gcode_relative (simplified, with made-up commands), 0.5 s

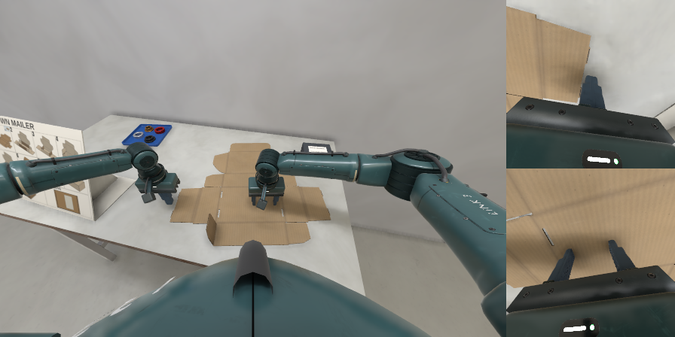R 457 -41 15, 9 0 -100, -2 100 0, 64. L 453 297 28, 0 0 -100, -2 100 0, 0. Base. Head 0 45. Camera 108 0 531, 71 0 -70, 0 -100 0

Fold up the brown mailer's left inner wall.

T1 G91 G1 X0.0 Y0.0 Z0.0 A0.0 B0.0 C0.0 S64.6
T2 G91 G1 X0.9 Y-10.0 Z-10.6
